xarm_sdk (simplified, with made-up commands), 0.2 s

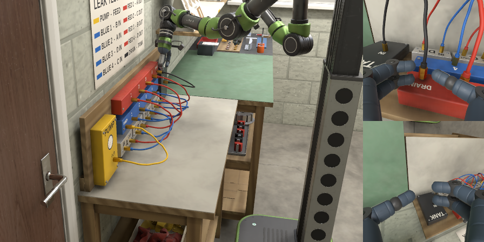R 333 -380 1141, 23 38 -90, -16 92 35, 24, tips 0 -21 130, 12 20 130, -12 20 131. L 629 -71 1080, 9 -17 -98, 1 98 -17, 24, tips 0 21 129, 12 -20 131, -12 -20 130. Base. Camera 212 1700 1614, 17 -90 -40, -98 -19 2
right.set_servo_cartesian([333.0, -379.8, 1140.8, 158.8, 15.8, -176.3])
right.set_gripper_position(162)
right.move_thumb(0.0, -21.0, 129.7)
right.move_index(11.5, 20.2, 130.5)
right.move_middle(-11.5, 20.1, 130.8)
left.set_servo_cartesian([629.0, -70.6, 1080.5, -170.0, 5.3, -179.4])
left.set_gripper_position(159)
left.move_thumb(0.0, 20.7, 129.4)
left.move_index(11.5, -19.9, 130.8)
left.move_middle(-11.5, -20.0, 130.4)
base.move(0.0, 0.0, 0.0)

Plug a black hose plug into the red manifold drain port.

right.set_servo_cartesian([332.8, -379.7, 1140.9, 158.8, 15.8, -176.3])
right.set_gripper_position(163)
right.move_thumb(0.0, -20.9, 129.7)
right.move_index(11.5, 20.1, 130.4)
right.move_middle(-11.5, 20.4, 130.8)
left.set_servo_cartesian([621.1, -68.6, 1092.8, -170.1, 5.2, -179.5])
left.set_gripper_position(163)
left.move_thumb(0.0, 21.2, 129.3)
left.move_index(11.5, -20.0, 130.7)
left.move_middle(-11.5, -20.1, 130.3)
base.move(-0.3, 0.0, 0.0)
